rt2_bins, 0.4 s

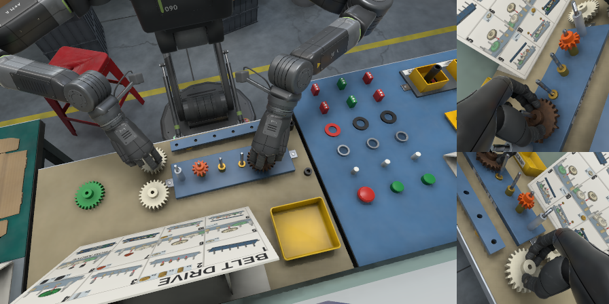R 480 -184 37, 0 0 -100, 87 50 0, 20, tips 15 29 124, 24 66 125, 5 63 125, -10 43 56, -22 42 51. L 550 100 45, 1 -1 -100, -82 58 -1, 26, tips 15 -24 125, 24 -66 126, 7 -64 125, -10 -40 66, -21 -39 60. Base. Camera 838 -24 673, -45 6 -89, 23 97 -5

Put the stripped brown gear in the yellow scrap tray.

0 128 128 141 128 128 128 142 128 118 129 128 137 129 129 136 129 128 127 131 128 127 132 128 128 128 128 128 128 236 129 129 127 127 128 127 128 128 127 128 128 128 128 128 128 128 128 128
